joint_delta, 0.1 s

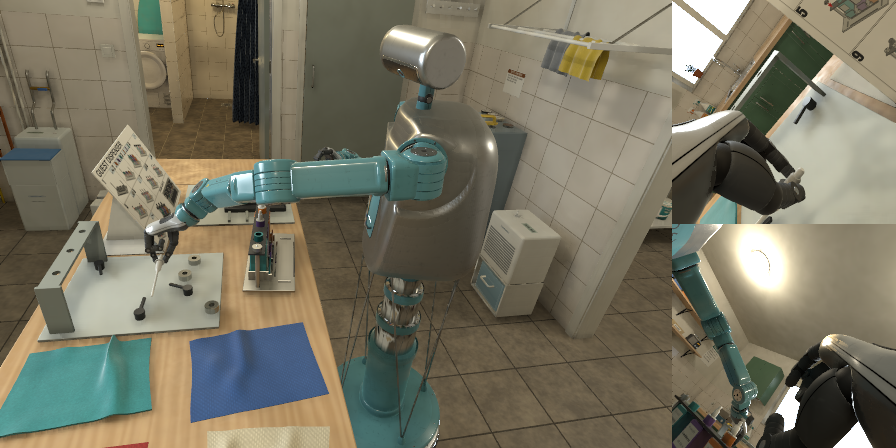R joints -13 13 23 119 121 -74 -76, 332 -189 204, 40 84 -37, 16 33 93, 22, tips 17 21 106, 17 72 108, 6 44 74. L joints 90 18 -119 59 49 -54 86, 675 228 79, 10 17 -98, -94 -32 -16, 2, tips 15 -33 125, 16 -57 126, 6 -44 67. Torso joints 391. Base. Camera 143 1079 740, 7 -87 -49, -99 -13 8

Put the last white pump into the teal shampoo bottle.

R500500500501499501500501t500500500i500500500m500500500 L545564527596534500464498t501495499i501505498m500500500 B500500500
